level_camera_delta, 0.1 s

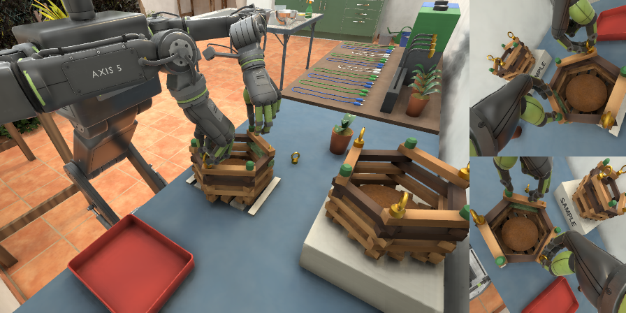R -71 331 423, -34 94 1, 94 34 -9, 2, tips 17 41 123, 24 61 125, 6 55 125, -9 40 60, -21 39 54. L 46 335 552, -1 100 0, -37 0 93, 35, tips 14 -22 125, 24 -71 125, 6 -71 125, -10 -40 66, -21 -39 59. Base. Camera 482, -2 62 78, 100 3 0

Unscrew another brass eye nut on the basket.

R499501502501441501498t498514495i499492498m499491496r499500498l500500499 L499506500500500500499t503498500i500500500m500500500l500500500 B500500500
